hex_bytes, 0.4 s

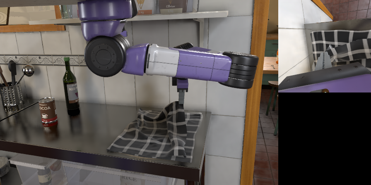R 181 420 1179, 2 93 37, -10 37 -92, 2. Camera 1416, -1 30 95, 100 5 0

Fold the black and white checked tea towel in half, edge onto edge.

82D8017E9849803810F57
